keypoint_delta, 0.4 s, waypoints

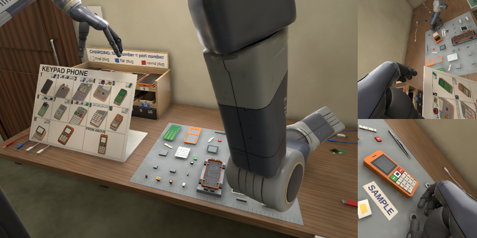R 337 465 546, 0 100 0, -5 0 100, 12, tips 18 28 106, 17 66 108, 6 43 74, -10 40 66, -21 39 59. L -253 142 674, 0 100 0, -99 0 -14, 96, tips 15 12 123, 21 -106 124, 4 -106 125, -13 -107 122, -28 -104 102. Base. Camera 1294, 0 49 87, 100 -1 0

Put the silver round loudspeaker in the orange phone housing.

R501508500500501505500501496t500500500i499500500m500500500r499500499l499500500 L500500500500500500500500500 B500500500
